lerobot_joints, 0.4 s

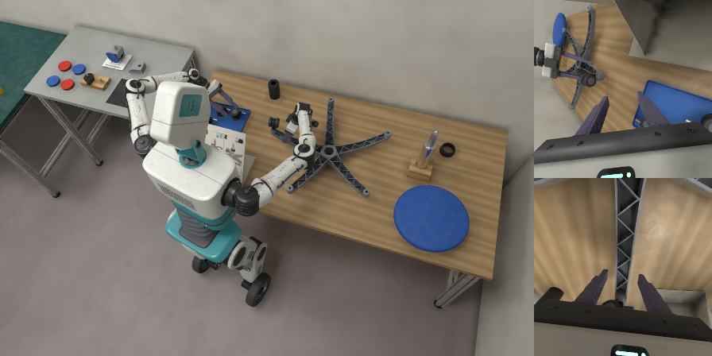R joints 80 16 -97 50 107 -67 115, 593 -71 98, -2 35 -94, -100 -7 0, 70. L joints 97 53 -121 77 -33 54 31, 538 230 177, 9 -66 -74, -54 59 -60, 66. Torso joints 365. Base. Camera -418 -763 1806, 38 33 -87, 53 -84 -9
{"right_j1.pos": 79.5, "right_j2.pos": 16.4, "right_j3.pos": -96.7, "right_j4.pos": 50.1, "right_j5.pos": 107.4, "right_j6.pos": -66.6, "right_j7.pos": 114.7, "right_grip.pos": 55, "left_j1.pos": 97.4, "left_j2.pos": 53.5, "left_j3.pos": -121.2, "left_j4.pos": 77.5, "left_j5.pos": -32.7, "left_j6.pos": 53.8, "left_j7.pos": 31.3, "left_grip.pos": 52, "t1.pos": 365.4, "forward.pos": 0.0, "left.pos": 0.0, "turn_left.pos": 0.0}

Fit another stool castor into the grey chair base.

{"right_j1.pos": 81.8, "right_j2.pos": 21.1, "right_j3.pos": -95.4, "right_j4.pos": 56.7, "right_j5.pos": 107.6, "right_j6.pos": -70.9, "right_j7.pos": 110.9, "right_grip.pos": 55, "left_j1.pos": 97.7, "left_j2.pos": 57.2, "left_j3.pos": -120.2, "left_j4.pos": 78.7, "left_j5.pos": -39.6, "left_j6.pos": 55.5, "left_j7.pos": 16.9, "left_grip.pos": 52, "t1.pos": 365.5, "forward.pos": 0.0, "left.pos": 0.0, "turn_left.pos": 0.0}
